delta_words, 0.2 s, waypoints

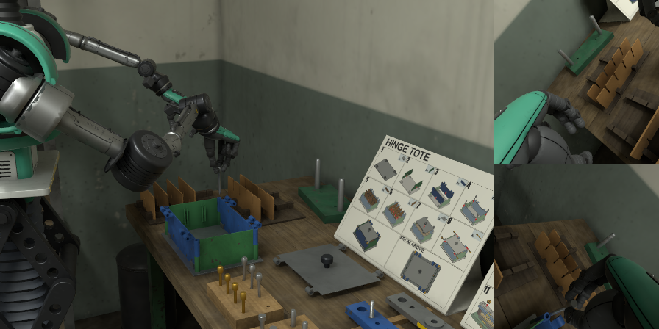R -77 496 1525, 1 100 4, 58 -4 82, 4, tips 15 35 124, 23 56 125, 6 54 125, -10 43 55, -22 42 51. L -194 462 1763, 0 100 0, -100 0 1, 31, tips 15 -24 124, 23 -70 125, 6 -70 125, -10 -40 66, -21 -39 59. Base. Camera 664, 0 31 95, 100 0 0

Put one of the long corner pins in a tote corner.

R left 1 down 6 tipnear 1 tipright 1 close 4t501508498i498491497m500498499r500500500l501499501 L up 1 tipaway 0 close 1t500500500i500500500m500500500r500500499l500500500 B500500499
